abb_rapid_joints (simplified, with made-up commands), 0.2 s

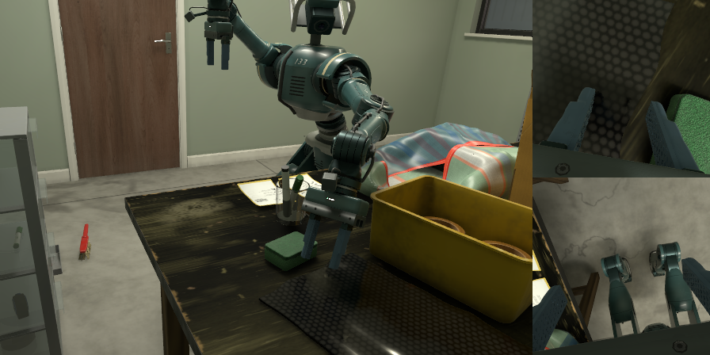R joints 130 3 -98 72 -51 98 -112, 414 41 314, 0 0 -100, 0 -100 0, 110. L joints 70 67 -57 31 78 -64 -17, 489 754 46, 39 23 -89, 38 -92 -7, 50. Torso joints 258. Camera 904 1284 450, -45 -82 -36, -88 46 5
T_ROB_R: MoveAbsJ [129.8,3.4,-98.1,71.9,-50.6,97.5,-111.8], v10, fine, tool0;
T_ROB_R: g_MoveTo 110.0;
T_ROB_L: MoveAbsJ [69.6,66.7,-57.2,31.2,77.7,-63.7,-17.0], v10, fine, tool0;
T_ROB_L: g_MoveTo 49.9;
Set_torso [258.5];

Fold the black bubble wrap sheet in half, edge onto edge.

T_ROB_L: MoveAbsJ [66.6,65.8,-56.2,30.2,79.3,-60.5,-17.7], v100, fine, tool0;
